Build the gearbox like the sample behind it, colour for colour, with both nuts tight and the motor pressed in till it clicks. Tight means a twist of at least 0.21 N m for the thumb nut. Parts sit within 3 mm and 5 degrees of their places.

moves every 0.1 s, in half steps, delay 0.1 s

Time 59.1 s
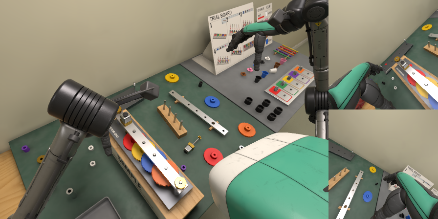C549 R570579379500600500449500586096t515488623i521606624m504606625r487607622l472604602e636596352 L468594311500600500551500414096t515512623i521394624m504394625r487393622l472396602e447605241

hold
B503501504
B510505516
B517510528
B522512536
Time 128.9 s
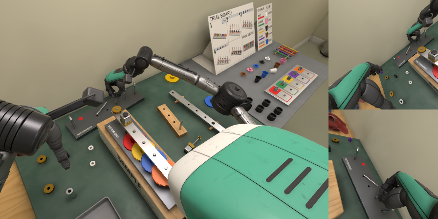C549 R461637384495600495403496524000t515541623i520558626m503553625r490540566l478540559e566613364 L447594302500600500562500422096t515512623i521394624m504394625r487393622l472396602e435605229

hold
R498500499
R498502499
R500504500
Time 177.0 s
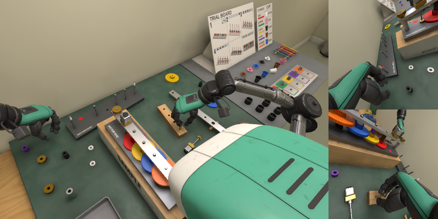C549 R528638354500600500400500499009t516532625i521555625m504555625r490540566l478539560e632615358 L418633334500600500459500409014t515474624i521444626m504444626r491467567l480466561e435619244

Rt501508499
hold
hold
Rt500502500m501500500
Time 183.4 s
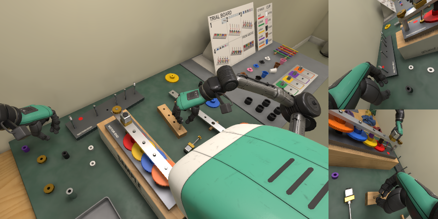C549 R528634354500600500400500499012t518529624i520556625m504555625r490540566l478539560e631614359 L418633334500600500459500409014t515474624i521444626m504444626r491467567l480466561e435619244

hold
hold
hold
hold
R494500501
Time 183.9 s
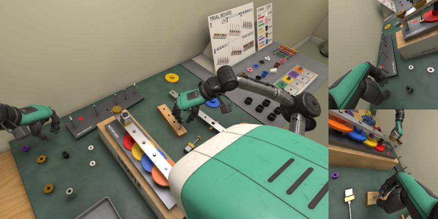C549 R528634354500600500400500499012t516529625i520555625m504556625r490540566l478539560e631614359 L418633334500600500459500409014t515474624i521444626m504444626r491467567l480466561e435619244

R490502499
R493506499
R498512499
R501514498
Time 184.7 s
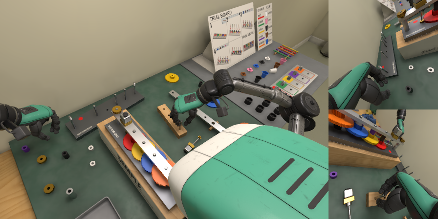C549 R526638354500600500400500499012t516529625i520555625m504556625r490540566l478539560e631615359 L418633334500600500459500409014t515474624i521444626m504444626r491467567l480466561e435619244

R510500501
R508498499
hold
R500500500
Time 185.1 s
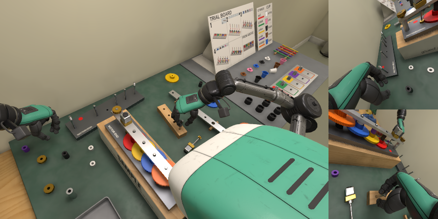C549 R528638354500600500400500499012t516529625i520555625m504556625r490540566l478539560e632615358 L418633334500600500459500409014t515474624i521444626m504444626r491467567l480466561e435619244

hold
hold
hold
Rt500513499
hold
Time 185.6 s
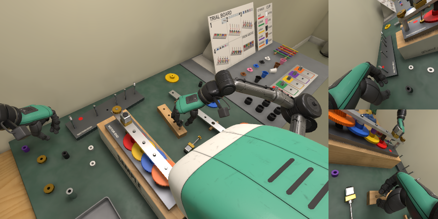C549 R528639354500600500400500499012t516529625i520555625m504556625r490540566l478539560e632615358 L418633334500600500459500409014t515474624i521444626m504444626r491467567l480466561e435619244

hold
hold
Rt500504499i501500500
Rt499505499
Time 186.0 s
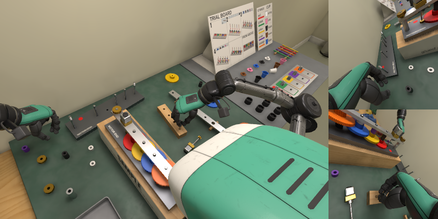C549 R528638354500600500400500499001t516540624i521556626m504556626r490540566l478539560e632615358 L418633334500600500459500409014t515474624i521444626m504444626r491467567l480466561e435619244

Rt499506499i501500500m500499499
Rt499506499m500498499
Rm501497498
Rt499503498i499500500m501495498
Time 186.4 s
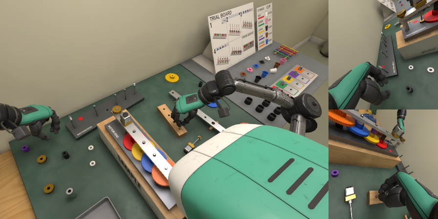C549 R528638354500600500400500499000t515543624i522556626m504557626r490540566l478539560e632615358 L418633334500600500459500409014t515474624i521444626m504444626r491467567l480466561e435619244

hold
hold
R501494498
R501490498
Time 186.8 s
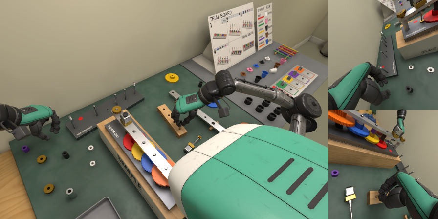C549 R528638354500600500400500499000t515542623i521556626m504556625r490540566l478539560e632615358 L418633334500600500459500409014t515474624i521444626m504444626r491467567l480466561e435619244

R500488500
R500488500
R500490500
R500492500
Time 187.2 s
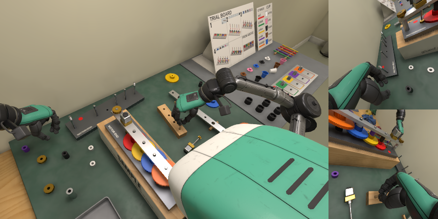C549 R528636354500600500400500499000t515542623i521556626m504556625r490540566l478539560e632615359 L418633334500600500459500409014t515474624i521444626m504444626r491467567l480466561e435619244

R500494500
hold
hold
hold
R501496498
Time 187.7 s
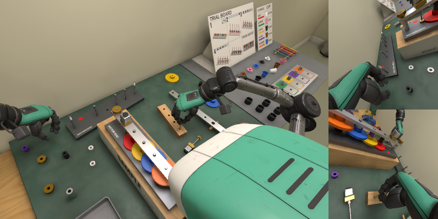C549 R528635354500600500400500499000t515542623i521556626m504556625r490540566l478539560e631615359 L418633334500600500459500409014t515474624i521444626m504444626r491467567l480466561e435619244

R501492498
R501484498
R501474498
R500466500
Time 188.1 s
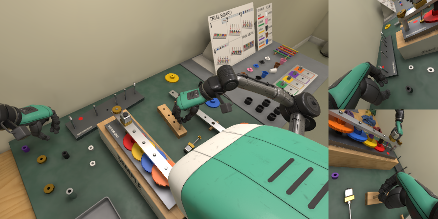C549 R528633354500600500400500499000t515542623i521556626m504556625r490540566l478539560e631614359 L418633334500600500459500409014t515474624i521444626m504444626r491467567l480466561e435619244

R496460502
R489458507e478482510
R481462513500502500500
R468472523500506500500
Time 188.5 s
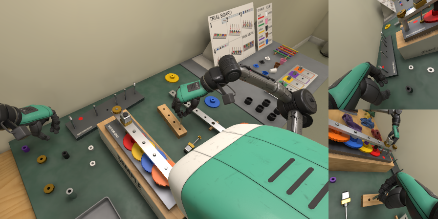C549 R526624356500600500400500499000t515542623i521556626m504556625r490540566l478539560e626611361 L418633334500600500459500409014t515474624i521444626m504444626r491467567l480466561e435619244

R456484534500506500500
R448490537500506500500
R444496539500508500500
R444496539500508500500
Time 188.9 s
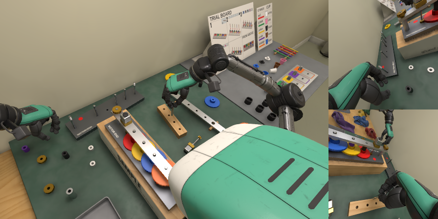C549 R515621364500600499400500504000t515542623i521556626m504556625r490540566l478539560e614609366 L418633334500600500459500409014t515474624i521444626m504444626r491467567l480466561e435619244

R445494540502508501500
R445494540502508501500e451486509
R444494539502508501500
R444494539502508501500
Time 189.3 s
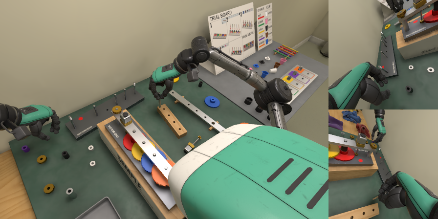C549 R504620372500600499400500509000t515542623i521556626m504556625r490540566l478539560e606608368 L418633334500600500459500409014t515474624i521444626m504444626r491467567l480466561e435619244

R444494539502508501500
R443496531502508501500
R441498521502508501500
R438502506502506501500 L500500500
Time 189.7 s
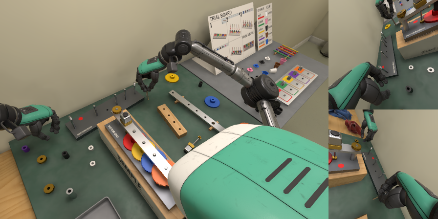C549 R492619379500600499401500515000t515542623i521556626m504556625r490540566l478539560e593606369 L418633334500600500459500409014t515474624i521444626m504444626r491467567l480466561e435619244

R437502492502506501500
R434500482502506501500e445484488
R433498478502506501500
R433500478502506501500
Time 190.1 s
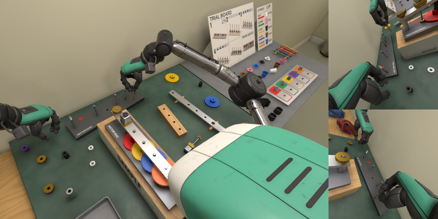C549 R477620378500600500402500520000t515542623i521556626m504556625r490540566l478539560e580604367 L418633334500600500459500409014t515474624i521444626m504444626r491467567l480466561e435619244

R433506481500506500500
R432506485502506501500
R435508487502504501500
R443512499
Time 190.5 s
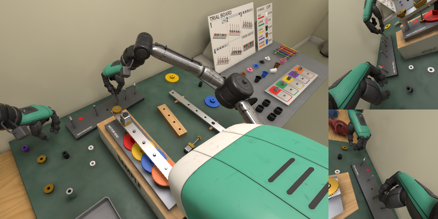C549 R461621374501600500403501524000t515542623i521556626m504556625r490540566l478539560e563601361 L418633334500600500459500409014t515474624i521444626m504444626r491467567l480466561e435619244

R453518510
R465524510
R478528508
R492528504e499506502
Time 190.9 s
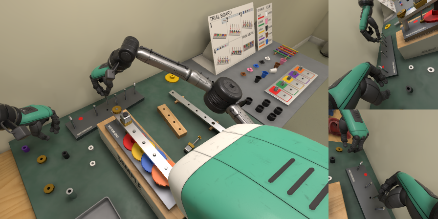C549 R453626375501600500403501524000t515542623i521556626m504556625r490540566l478539560e556602357 L418633334500600500459500409014t515474624i521444626m504444626r491467567l480466561e436619244

R498524499
R501514498
R500510500
R500504500500502500500
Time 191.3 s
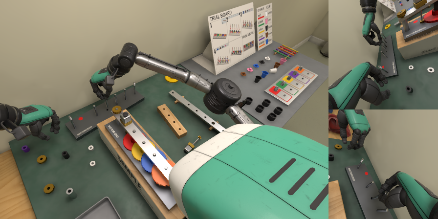C549 R452630376500600500403500524000t515542623i521556626m504556625r490540566l478539560e556604358 L418633334500600500459500409014t515474624i521444626m504444626r491467567l480466561e436619244

hold
hold
hold
R501500498502500501500
R501502498500500503500
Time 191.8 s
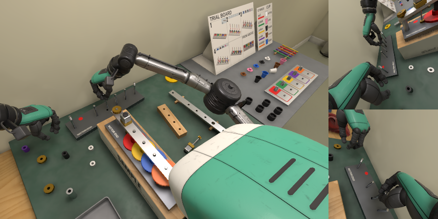C549 R452631376500600500403500525000t515542623i521556626m504556625r490540566l478539560e556604358 L418633334500600500459500409014t515474624i521444626m504444626r491467567l480466561e436619244

R503506500502500504500
R502506501502500507500
R501508498504500508500
R503506497504500508500
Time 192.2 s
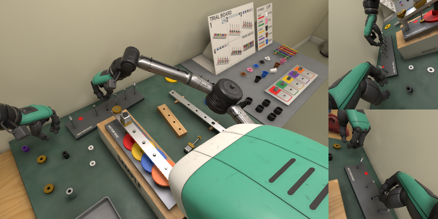C549 R452632376496600502403496525000t515542623i521556626m504556625r490540566l478539560e558606359 L418633334500600500459500409014t515474624i521444626m504444626r491467567l480466561e436619244

R501504498
R500504500500500503500
hold
hold
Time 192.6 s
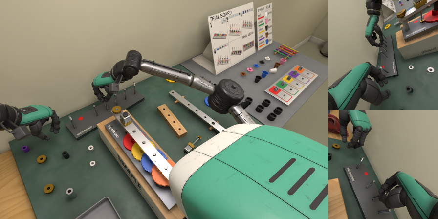C549 R452633375493600503403492525000t515542623i521556626m504556625r490540566l478539560e561607361 L418633334500600500459500409014t515474624i521444626m504444626r491467567l480466561e436619244

hold
R501502498
R501504498
R503506500
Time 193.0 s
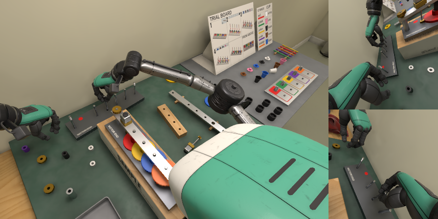C549 R452634375493600503403492525000t515542623i521556626m504556625r490540566l478539560e561608361 L418633334500600500459500409014t515474624i521444626m504444626r491467567l480466561e436619244

R500506500
R500504500
R501504498
R501504498
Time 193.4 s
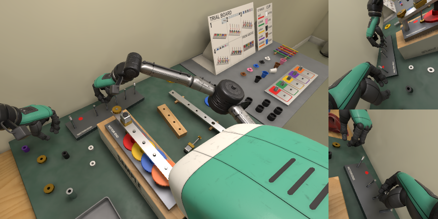C549 R452635376493600503403492525000t515542623i521556626m504556625r490540566l478539560e561608361 L418633334500600500459500409014t515474624i521444626m504444626r491467567l480466561e436619244

R500504500
hold
hold
hold
R501502498
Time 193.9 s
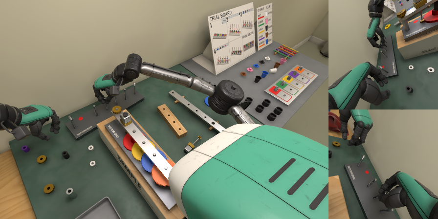C549 R452636376493600503403492525000t515542623i521556626m504556625r490540566l478539560e561609362 L418633334500600500459500409014t515474624i521444626m504444626r491467567l480466561e436619244

R501506498
R500508500
R500508500
R501508498
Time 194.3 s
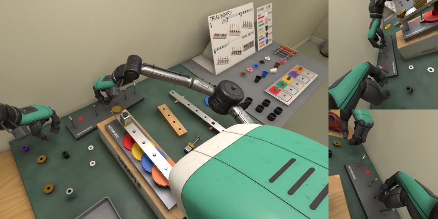C549 R452637376493600503403492525000t515542623i521556626m504556625r490540566l478539560e562609362 L418633334500600500459500409014t515474624i521444626m504444626r491467567l480466561e436619244

hold
hold
R500500500
hold
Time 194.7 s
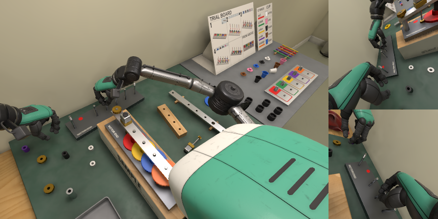C549 R452639375493600503403492525000t515542623i521556626m504556625r490540566l478539560e562610362 L418633334500600500459500409014t515474624i521444626m504444626r491467567l480466561e436619244

hold
Rt500490501m499499500
Rt502484500i501499499
Rt504484500i501498499
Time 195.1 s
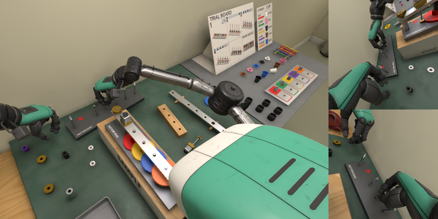C549 R452639375493600503403492525000t516541623i521556626m504556625r490540566l478539560e562610362 L418633334500600500459500409014t515474624i521444626m504444626r491467567l480466561e436619244

Rt500483500i500499500
Rt498493500
Rt497499501
Ri500501500
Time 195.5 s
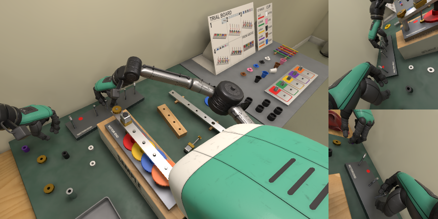C549 R452639375493600503403492525019t517522624i521555625m503555625r490540566l478539560e562610362 L418633334500600500459500409014t515474624i521444626m504444626r491467567l480466561e436619244

Rt499503501m501500500
Rt500502500
hold
hold
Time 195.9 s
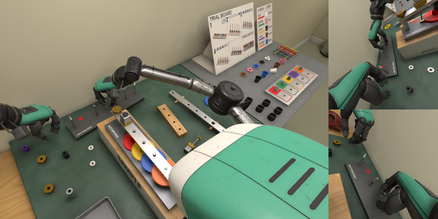C549 R452639375493600503403492525016t515525625i521556625m504555625r490540566l478539560e562610362 L418633334500600500459500409014t515474624i521444626m504444626r491467567l480466561e436619244

R496498502m499501500
R492496501
R493492499
R497488500
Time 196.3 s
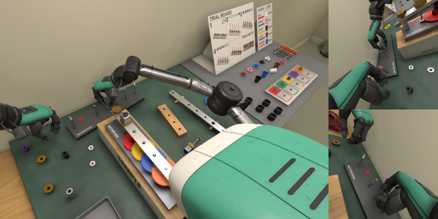C549 R451638376493600503403492525016t515525624i521556625m503556625r490540566l478539560e560610361 L418633334500600500459500409014t515474624i521444626m504444626r491467567l480466561e436619244

R502486501t500501500m501500500
R503484500
R501474498
R501462498
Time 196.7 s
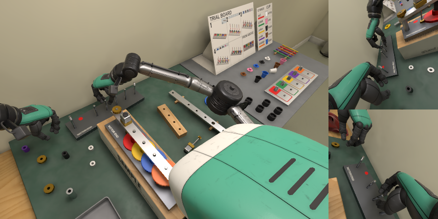C549 R451635376493600503403492525015t515526624i521556625m504556625r490540566l478539560e560609361 L418633334500600500459500409014t515474624i521444626m504444626r491467567l480466561e436619244

R507452501
R516448506e507472498
R535456511500502497500
R556466518500504497500
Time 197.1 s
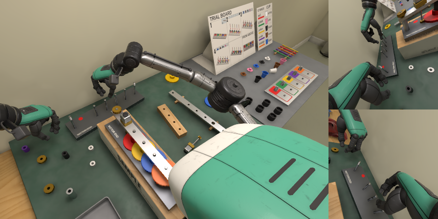C549 R453625377493600503403492525015t515526624i521556625m504556625r490540566l478539560e560604360 L418633334500600500459500409014t515474624i521444626m504444626r491467567l480466561e436619244

R576480527497506497500
R591490531497506497500
R595494533498506496500e580502525
R597494531497506495500
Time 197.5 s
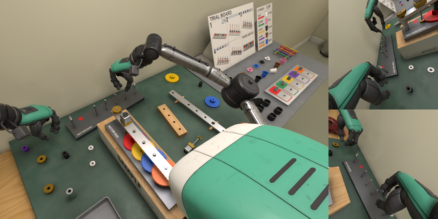C549 R471621382495600502405494529015t515526624i521556625m504556625r490540566l478539560e573604365 L418633334500600500459500409014t515474624i521444626m504444626r491467567l480466561e436619244

R595496530497506495500
R593494528497508495500
R594496531497508495500e573502503
R590500536498506496500
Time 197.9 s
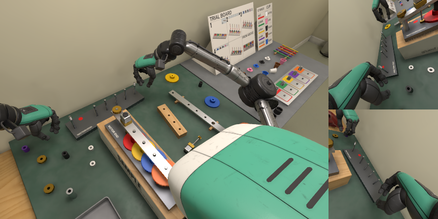C549 R491621389498600501406498535015t515526624i521556625m504556625r490540566l478539560e590605368 L418633334500600500459500409014t515474624i521444626m504444626r491467567l480466561e435619244

R588504542498508496500
R585508548498508496500
R584510552498508499500
R583512554500510500500e560510487
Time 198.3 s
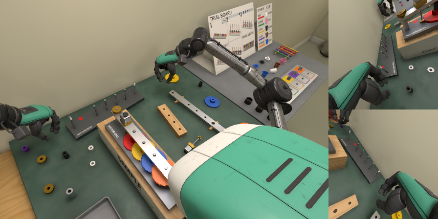C549 R511622398500600500408500540015t515526624i521556625m504556625r490540566l478539560e605607368 L418633334500600500459500409014t515474624i521444626m504444626r491467567l480466561e435619244

R583512554501510498500
R583508554501510498500
R585514555498510499500
R585512555500508500500
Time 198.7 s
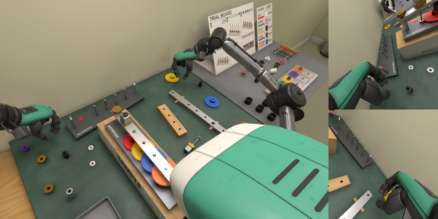C549 R531625412500600500412500548015t515526624i521556625m504556625r490540566l478539560e620611364 L418633334500600500459500409014t515474624i521444626m504444626r491467567l480466561e436619244

R584512552500508500500
R584510549500510500500
R581516547500510500500
R573520543501508498500
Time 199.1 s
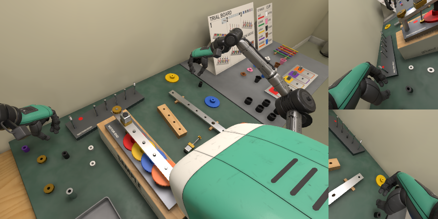C549 R550628423499600500416499554015t515526624i521556625m504556625r490540566l478539560e628613360 L418633334500600500459500409014t515474624i521444626m504444626r491467567l480466561e436619244

R554526532501506498500
R535534521500504500500
R517538511
R505534504
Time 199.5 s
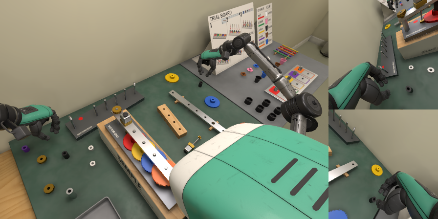C549 R558634428500600500417500556015t515526624i521556625m504556625r490540566l478539560e632614358 L418633334500600500459500409014t515474624i521444626m504444626r491467567l480466561e436619244

R502526501
R500516500
hold
hold
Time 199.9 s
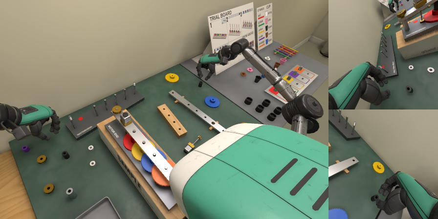C549 R558639428500600500417500556015t515526624i521556625m504556625r490540566l478539560e633616357 L418633334500600500459500409014t515474624i521444626m504444626r491467567l480466561e436619244

hold
R501500498t500499500i500502501
Rt499491502i501514503m499508502
Rt499477502i502532503m500524504
Rt500468500i502536501m501534503
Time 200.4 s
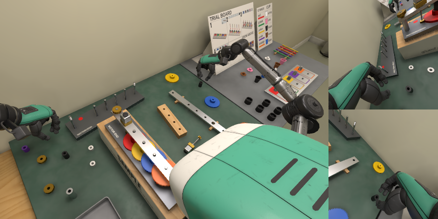C549 R558639428500600500417500556035t515518626i522570629m504565628r490540566l478539560e634616357 L418633334500600500459500409014t515474624i521444626m504444626r491467567l480466561e436619244

Rt501471497i502536496m502541498
Rt501482496
Rm501517496
hold
